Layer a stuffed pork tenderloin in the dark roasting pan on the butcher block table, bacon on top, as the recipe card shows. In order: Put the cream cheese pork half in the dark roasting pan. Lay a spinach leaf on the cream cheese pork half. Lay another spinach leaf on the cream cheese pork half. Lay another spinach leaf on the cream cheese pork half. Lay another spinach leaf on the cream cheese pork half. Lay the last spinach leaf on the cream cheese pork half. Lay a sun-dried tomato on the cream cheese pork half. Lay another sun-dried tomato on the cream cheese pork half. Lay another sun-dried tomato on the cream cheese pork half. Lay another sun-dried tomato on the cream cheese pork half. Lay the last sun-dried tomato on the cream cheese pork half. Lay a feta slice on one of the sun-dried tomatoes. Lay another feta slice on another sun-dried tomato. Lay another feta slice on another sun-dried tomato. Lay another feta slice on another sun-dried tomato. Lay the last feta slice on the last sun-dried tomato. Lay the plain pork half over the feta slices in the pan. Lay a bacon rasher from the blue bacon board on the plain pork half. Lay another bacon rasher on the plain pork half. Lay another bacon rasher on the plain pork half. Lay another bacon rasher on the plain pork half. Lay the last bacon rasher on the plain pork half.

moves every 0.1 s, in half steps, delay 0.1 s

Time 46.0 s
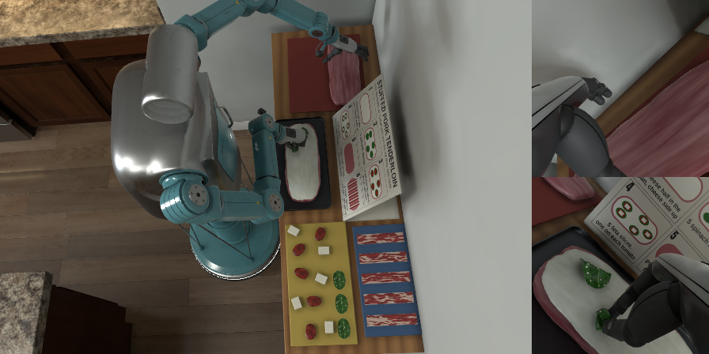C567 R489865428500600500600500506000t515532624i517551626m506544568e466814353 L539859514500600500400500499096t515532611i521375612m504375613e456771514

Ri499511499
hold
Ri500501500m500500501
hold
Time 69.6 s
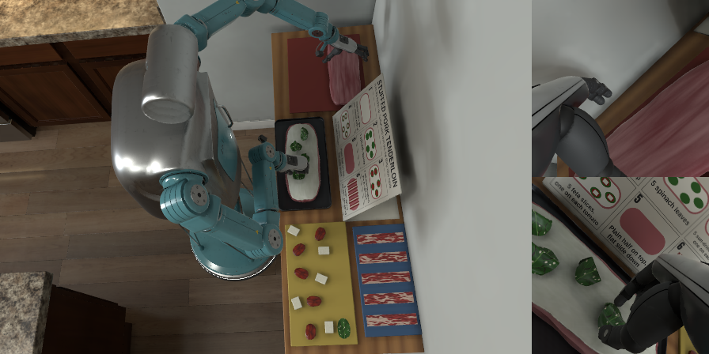C567 R490863402501600500600499506018t515524624i515570626m507544574e465816327 L539859514500600500400500499096t515532611i521375612m504375613e456771514

R515474426500518502500e501486442
R519486402500524502500e489486424
R522496392500526500500e481482416
R524500386500528500500e477474414
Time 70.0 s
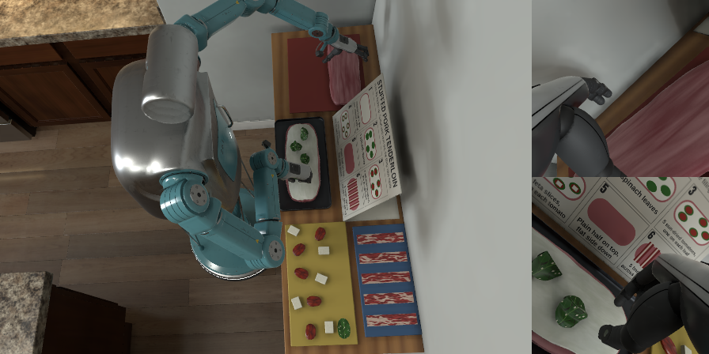C567 R494857385500600500600500492018t515524624i515570626m507544574e464812311 L539859514500600500400500499096t515532611i521375612m504375613e456771514

R524500386500528500500e475470418
R524500386498528500500e475466422
R524500386498528500500e473460426
R526500386500528500500e471456428
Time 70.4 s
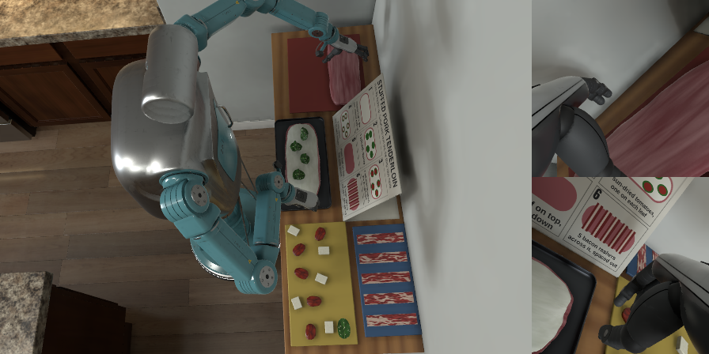C567 R499857361500600500596500472018t515524624i515570626m507544574e459804294 L539859514500600500400500499096t515532611i521375612m504375613e456771514

R524500386500528500500e471452432
R526502384498528500500e471450438
R526502384498528500500e471448444
R524500386500528500500e473448450
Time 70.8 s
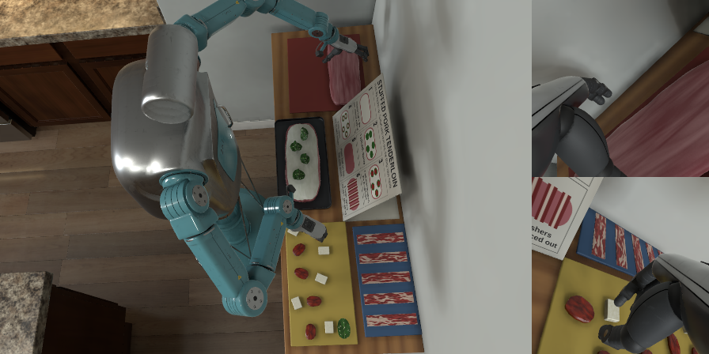C567 R503857339500600500589500455018t515524624i515570626m507544574e454796283 L539859514500600500400500499096t515532611i521375612m504375613e456771514

R524500388500526500500e475450458
R526502388500526500500e477452464
R528504388500528498500e482456472
R530506388498528498500
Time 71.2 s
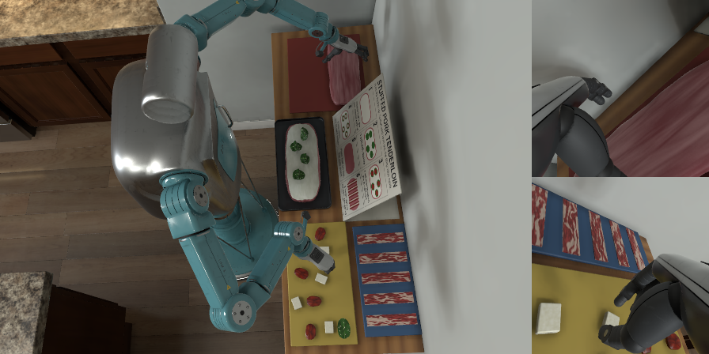C567 R509858312500600500577500436018t515524624i515570626m507544574e448783272 L539859514500600500400500499096t515532611i521375612m504375613e456771514

R536508391498528500500
R538512393500528500500
R540516395500528500500
R538516401500526500500
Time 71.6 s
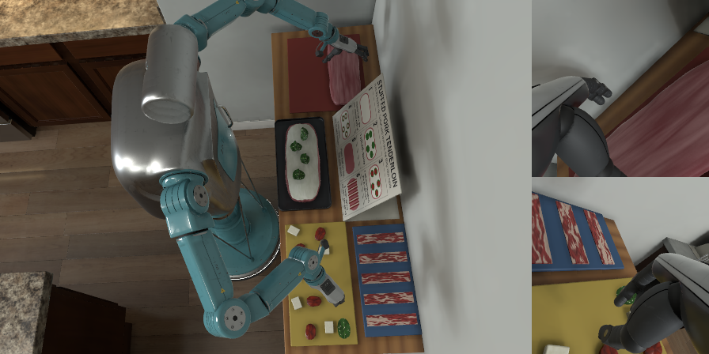C567 R517860289500600500562500422018t515524624i515570626m507544574e447780270 L539859514500600500400500499096t515532611i521375612m504375613e456771514

R535512413500522498500
R527510430498518498500
R521508448498514500500
R510504472
